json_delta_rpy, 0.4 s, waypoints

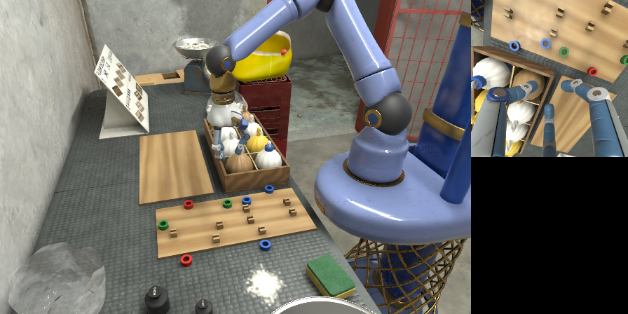R 446 -126 149, -3 2 -100, 99 -15 -3, 43, tips 0 -30 146, 26 15 147, -26 14 146. Base. Camera 591 661 632, -18 -83 -53, -98 22 -1

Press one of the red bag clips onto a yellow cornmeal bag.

{"arm": {"position": {"x": 121.3, "y": 45.4, "z": -74.2}, "rotation": {"roll": -0.8, "pitch": -1.4, "yaw": 0.0}, "thumb": {"thumb_x": 0.0, "thumb_y": -0.6, "thumb_z": 0.0}, "index": {"index_x": 0.0, "index_y": 0.1, "index_z": 0.1}, "middle": {"middle_x": 0.3, "middle_y": -0.2, "middle_z": -0.2}}, "base": {"forward": 0.0, "left": 0.1, "turn_left": 0.0}}
